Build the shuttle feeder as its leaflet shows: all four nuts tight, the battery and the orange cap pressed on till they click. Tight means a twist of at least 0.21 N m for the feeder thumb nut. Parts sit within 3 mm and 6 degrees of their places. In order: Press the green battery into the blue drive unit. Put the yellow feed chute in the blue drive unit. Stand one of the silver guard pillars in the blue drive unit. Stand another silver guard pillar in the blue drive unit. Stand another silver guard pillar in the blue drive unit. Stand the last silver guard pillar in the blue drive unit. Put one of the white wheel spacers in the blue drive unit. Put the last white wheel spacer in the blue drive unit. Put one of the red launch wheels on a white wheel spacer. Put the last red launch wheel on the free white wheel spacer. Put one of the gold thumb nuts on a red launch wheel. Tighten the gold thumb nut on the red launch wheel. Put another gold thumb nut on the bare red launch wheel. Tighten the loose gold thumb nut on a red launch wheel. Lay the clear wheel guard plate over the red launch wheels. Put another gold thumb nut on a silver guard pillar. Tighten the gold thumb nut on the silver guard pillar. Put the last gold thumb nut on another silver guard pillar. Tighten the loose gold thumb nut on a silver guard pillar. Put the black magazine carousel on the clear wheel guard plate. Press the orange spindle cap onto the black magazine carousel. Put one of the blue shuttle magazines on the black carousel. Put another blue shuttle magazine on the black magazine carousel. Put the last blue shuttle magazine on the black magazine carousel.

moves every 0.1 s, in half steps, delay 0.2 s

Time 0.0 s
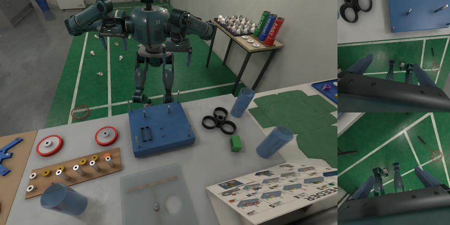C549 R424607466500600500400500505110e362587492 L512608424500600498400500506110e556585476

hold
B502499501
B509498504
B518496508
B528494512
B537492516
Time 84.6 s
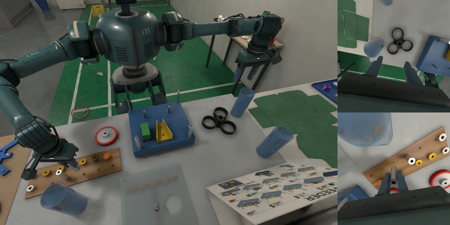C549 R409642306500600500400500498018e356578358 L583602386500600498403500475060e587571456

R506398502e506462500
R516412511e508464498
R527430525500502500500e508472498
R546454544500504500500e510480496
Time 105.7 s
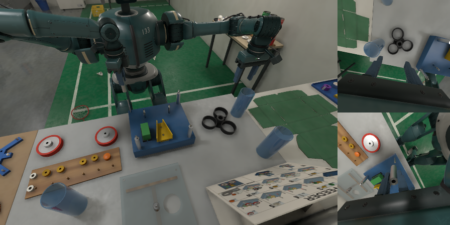C549 R451604384499600499505501600019e382536358 L583602386501600498403500475060e587571456

R500524500
R500520500
R500516498
R500512498
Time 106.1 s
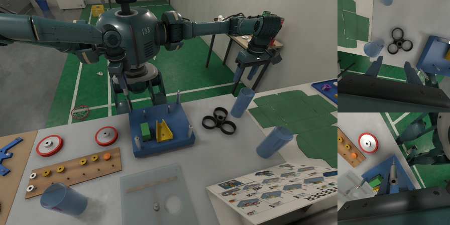C549 R451609385500600500506500600019e383537357 L583602386500600498403500475060e587571456

R500508500
R498504500
hold
R500500500
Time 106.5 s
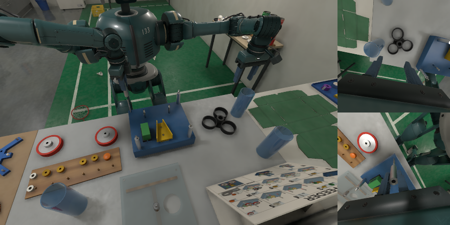C549 R451612384500600500506500600019e384539356 L583602386500600498403500475060e587571456

hold
hold
R500502500
R498504502
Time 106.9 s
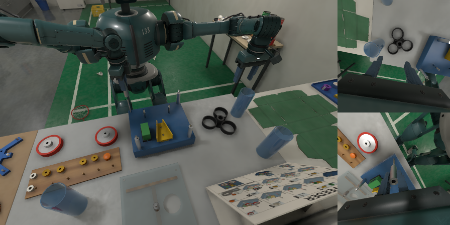C549 R451612384500600500506500600019e384539356 L583602386500600498403500475060e587571456

R500508502
R502508500
R502508500
R500506500
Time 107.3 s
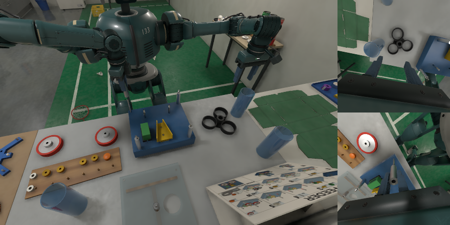C549 R451613385500600500506500600019e384539356 L583602386500600498403500475060e587571456

R500506502
R502508502
R502508500
R500506498
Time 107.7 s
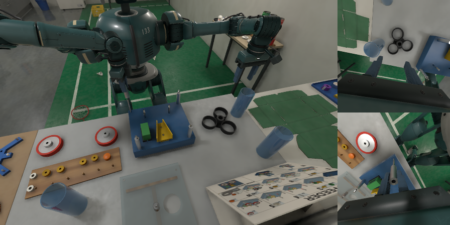C549 R451614385500600500506500600019e385539355 L583602386500600498403500475060e587571456

R498506498
R498506500
R500504500
R500502500
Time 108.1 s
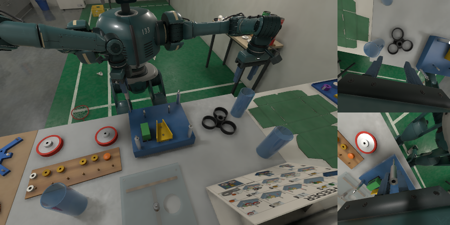C549 R451616385500600500506500600019e386540355 L583602386500600498403500475060e587571456

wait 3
R500502502
hold
R500504502
hold
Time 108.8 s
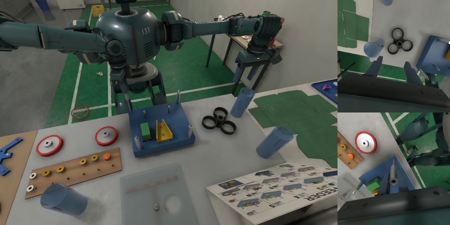C549 R451617385500600500506500600019e386540354 L583602386500600498403500475060e587571456

hold
R500500500
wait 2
R500502500
hold
R500504500
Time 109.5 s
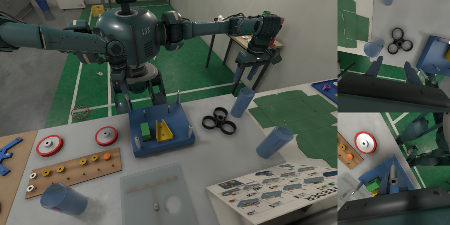C549 R451617385500600500506500600019e386541354 L583602386500600498403500475060e587571456

R500504500
R498504500
R498504500
hold
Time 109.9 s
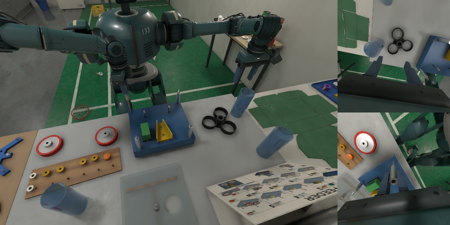C549 R451618385500600500506500600019e387541354 L583602386500600498403500475060e587571456

R500502500
Re504492504
hold
hold
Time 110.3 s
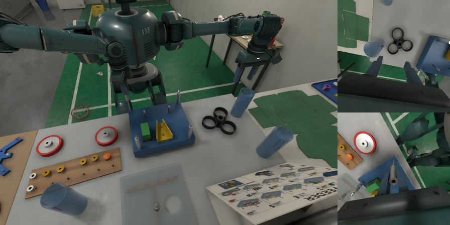C549 R451619385500600500506500600019e387541354 L583602386500600498403500475060e587571456

hold
hold
R500502500
R500506500
R498508502
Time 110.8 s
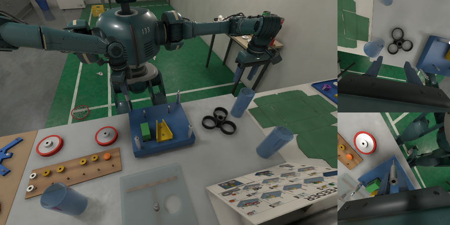C549 R451619385500600500506500600019e387540354 L583602386500600498403500475060e587571456

R500506502
R500504500
hold
hold
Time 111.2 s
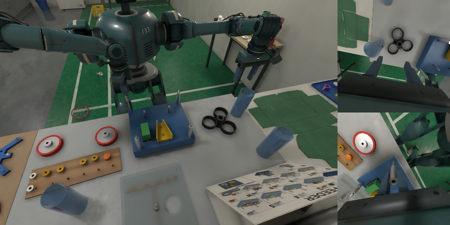C549 R451620385500600500506500600019e387541354 L583602386500600498403500475060e587571456

hold
R500506500
R500514500
R500526500
R500532500
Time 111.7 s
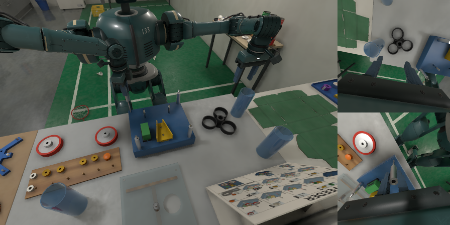C549 R451621385500600500506500600019e387541354 L583602386500600498403500475060e587571456

R500534500
R500534500
R500536500
R502536500
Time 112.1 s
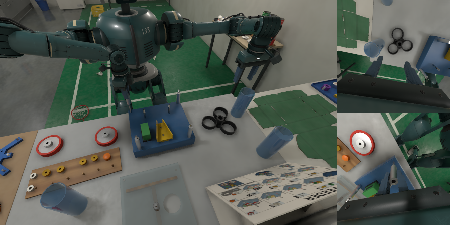C549 R451626385500600500506500600019e390544352 L583602386500600498403500475060e587571456

R502536500
R502536498498500500500
R502534500e520514493
R504532500e518512493
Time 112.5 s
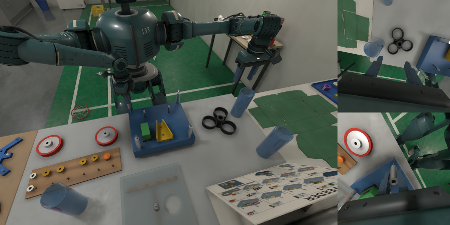C549 R451634385499600500506500600019e393548349 L583602386500600498403500475060e587571456

R502524500
R502514500
hold
hold
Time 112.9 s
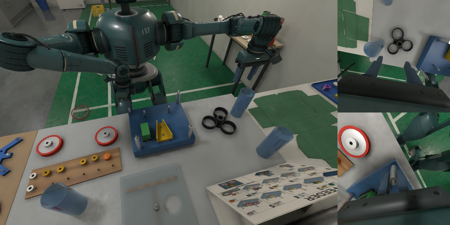C549 R451641385499600499506501600019e397551348 L583601386501600498403500475060e587571456

R502500500
hold
R502500500500500500521
hold
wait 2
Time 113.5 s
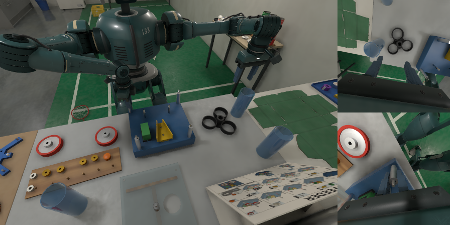C549 R451642385499600499506501600021e397552347 L583602386501600498403500475060e587571456

hold
hold
R500498500
R500488500
R498474498
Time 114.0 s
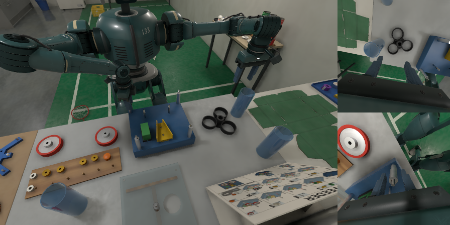C549 R451642385499600499506501600040e398552347 L583602386500600498403500475060e587571456

R498458498
R498446500
R500436500
R496436498
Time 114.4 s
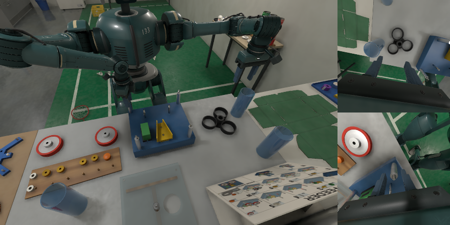C549 R451635385499600499506501600040e395549349 L583602386500600498403500475060e587571456

R473450481500496500500e439482522
R448470462500490500500e405502524
R428488445502488500500e383526529
R419500435502486500500
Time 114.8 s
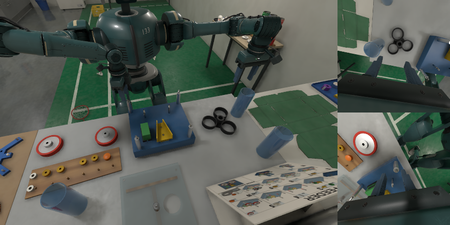C549 R447624382500600499504501600040e386543353 L583602386500600498403500475060e587571456

R419510433500486502500
R423514433498486502500
R423514433498486502500
R421512435498486500500
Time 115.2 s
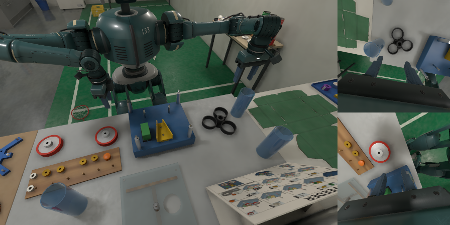C549 R433624371500600500496500600040e361551360 L583601386500600498403500475060e587571456

R419510435500486500500
R415508435500486502500e440542558
R415510433498486502500
R419512435498486502500
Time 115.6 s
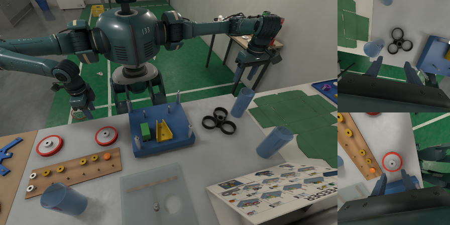C549 R415626355501600500484500599040e343563371 L583602386500600498403500475060e587571456

R420520437500490502500
R421524435498492502500
R423530435498492502500
R423532431498492500500
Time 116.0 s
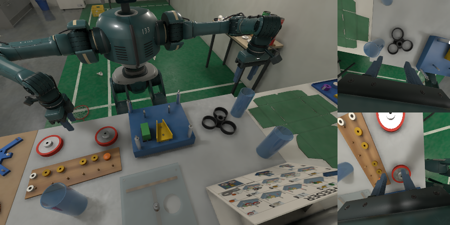C549 R398630342500600500476500597040e335571382 L583602386500600498403500475060e587571456

R425532431500494500500
R429532431500494502500
R431532431498492502500
R429532433498492502500
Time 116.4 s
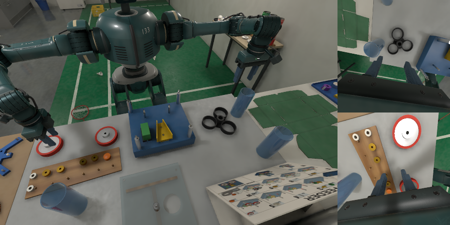C549 R382636328501600500471500596040e333575385 L583602386500600498403500475060e587571456

R425530435498494500500
R428528437498494500500
R438532442498494500500
R450538450498494502500
